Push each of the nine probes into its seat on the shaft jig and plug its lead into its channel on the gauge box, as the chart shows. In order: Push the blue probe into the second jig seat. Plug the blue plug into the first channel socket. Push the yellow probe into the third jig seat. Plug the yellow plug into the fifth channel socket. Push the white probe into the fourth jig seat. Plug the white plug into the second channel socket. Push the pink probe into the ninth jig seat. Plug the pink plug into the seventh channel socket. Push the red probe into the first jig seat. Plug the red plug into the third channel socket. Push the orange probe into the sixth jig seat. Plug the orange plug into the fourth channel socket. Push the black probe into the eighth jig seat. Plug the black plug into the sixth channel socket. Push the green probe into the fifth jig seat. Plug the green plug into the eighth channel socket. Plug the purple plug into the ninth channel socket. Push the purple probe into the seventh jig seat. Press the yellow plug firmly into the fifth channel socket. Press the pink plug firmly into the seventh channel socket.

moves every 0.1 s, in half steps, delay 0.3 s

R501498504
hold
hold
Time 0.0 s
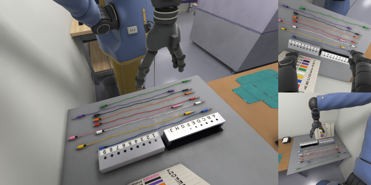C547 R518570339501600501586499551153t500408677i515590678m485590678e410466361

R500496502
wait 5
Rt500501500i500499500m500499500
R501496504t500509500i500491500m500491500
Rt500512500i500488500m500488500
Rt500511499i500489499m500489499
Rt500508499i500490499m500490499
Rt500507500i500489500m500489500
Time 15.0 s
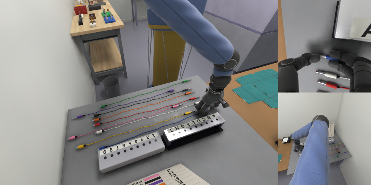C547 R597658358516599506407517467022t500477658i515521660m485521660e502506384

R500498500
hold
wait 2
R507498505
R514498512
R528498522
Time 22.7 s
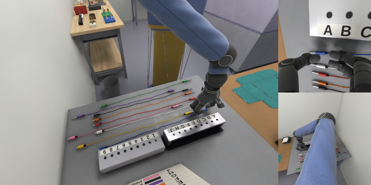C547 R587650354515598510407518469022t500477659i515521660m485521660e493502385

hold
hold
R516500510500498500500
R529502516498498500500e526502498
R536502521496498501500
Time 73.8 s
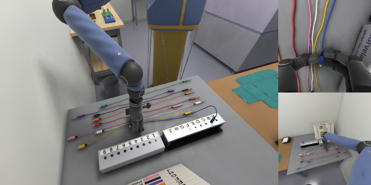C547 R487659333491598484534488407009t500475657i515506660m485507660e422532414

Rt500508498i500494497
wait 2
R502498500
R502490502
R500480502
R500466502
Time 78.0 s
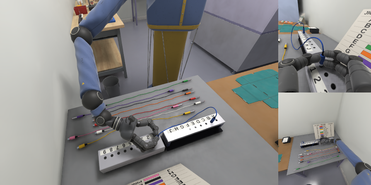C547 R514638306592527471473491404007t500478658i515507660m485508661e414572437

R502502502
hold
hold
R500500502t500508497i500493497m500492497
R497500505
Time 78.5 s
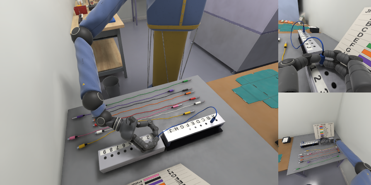C547 R514639306592528471473491404007t500478658i515507660m485508661e415573437

R495502505
R494502503
R496504503
hold
R498506502
hold
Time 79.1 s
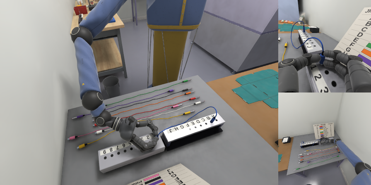C547 R513639306592528472473491404006t500478659i515506661m485507662e415573437

hold
hold
R496506503t500512495i500490495m500489494
R494508503t500513494m500489493
R494510503
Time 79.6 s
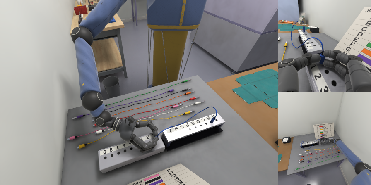C547 R513639306592528472473491404007t500478659i515506661m485507662e415573437

R494512503t500514493i500489494m500488493
R494514503
R495516505
hold
R496512503501500504500
R496512503504500514500
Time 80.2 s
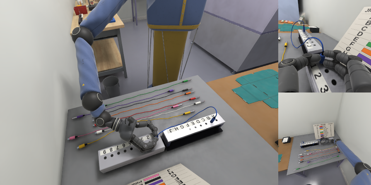C547 R513640306592527471473491404006t500478660i515506661m485507663e415573437

R495510505508500525500e489454479
R495510505511500535500e488438472
R493510505512500541500
R493510505515500544500
R493510505515500544500
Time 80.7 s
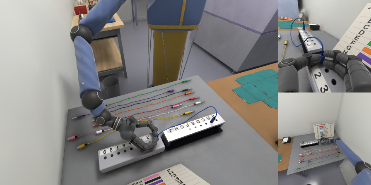C547 R513640306589535472474491404006t500478660i515506661m485507663e414569435

R493508505515500546500
R497506505513500545500
R498506502508500529500
R497506505504500514500
hold
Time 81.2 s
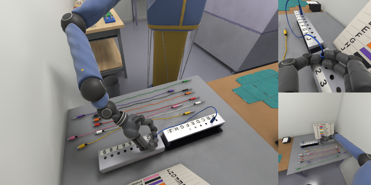C547 R512641307571567478476493403002t500479660i515507662m485500658e415552425

hold
R498506502t500510494i500490495
R502504502t500504498i500496498
Rt500499500i500501500m500501500
R501500504t500498500i500502500m500503500
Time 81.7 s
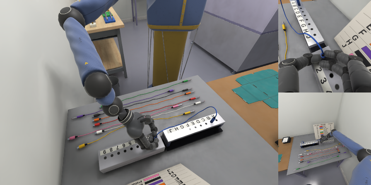C547 R511641307561577481477494403000t500479660i515507661m485495656e417546421

R499494508t500496500i500504501m500504501
R498486512t500496500i500505501m500505501
R494478513t500491500i500515499m500519502e489486506
R485472510t500496499i500516498m500519503
R479466509t500501498i500511498m500519503
R477460510t500505498i500503499
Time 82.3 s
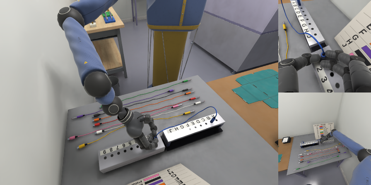C547 R511640308561577481477494403008t500475660i515512662m485499656e416546422

R484444513500498500500t500504499i500498500m500506501
R494430517496494501500
R508428523487480506500e486456500
R516438528480462513500e497444492
R525454529474454516500e504450485
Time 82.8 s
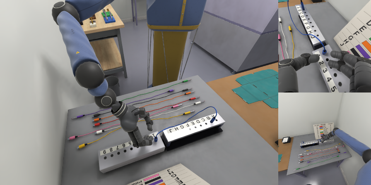C547 R506631310561577481477494403026t500475658i515524660m485521660e411540425

R530474528472452514500m500501500e508460483
R532488527472450514500
R532492526474450514500
R534496525474450514500
R536496525474450514500
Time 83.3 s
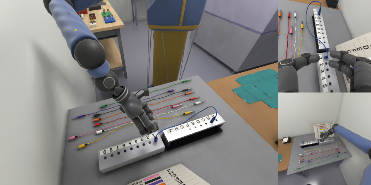C547 R510617317559580484509474404025t500475659i515523660m485522660e408528425

R536500527474450514500e522468474
R534500525475450512500
R534500525475450512500
R534502525475450512500
R534504525475450512500
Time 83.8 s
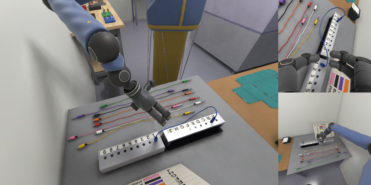C547 R518617323554584490553457427026t500475659i515523660m485523660e412520420

R534504525475448512500e527472476
R536504525477448511500e532466473
R536504525477448511500
R536504523477448510500
R534506523477448510500
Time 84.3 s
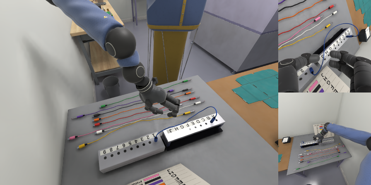C547 R526619329549587494582452470026t500475659i515523660m485523660e418512415

R532506524479448511500
R534506525479448511500e537470476
R534508525479448509500e541466476
R536508525479446509500e543472475
R536506523481446509500e545472475
